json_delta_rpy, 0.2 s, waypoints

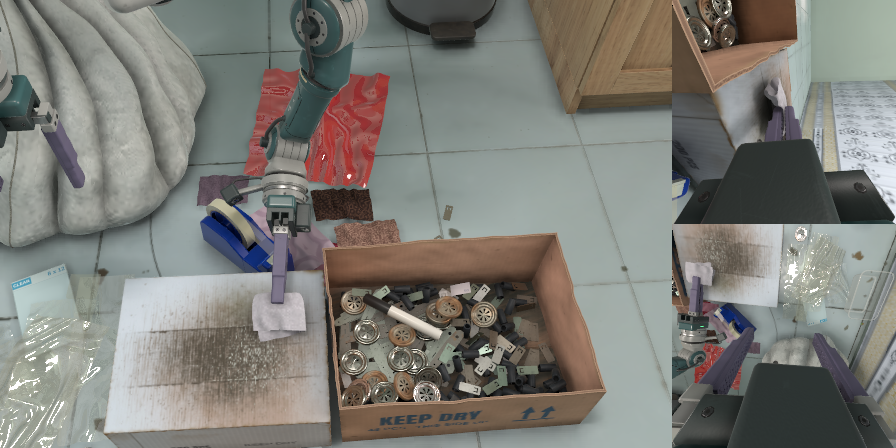R 330 -130 398, 0 0 -100, 0 -100 0, 80. L 367 121 152, 95 -9 -28, 28 -3 96, 3. Camera 799 181 986, -55 3 -84, 6 100 -1

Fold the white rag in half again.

{"right": {"position": {"x": -0.2, "y": -0.1, "z": -0.1}}, "left": {"position": {"x": -17.0, "y": 5.0, "z": -9.5}, "rotation": {"roll": 0.9, "pitch": 5.9, "yaw": 0.0}, "grip": 0.00}}
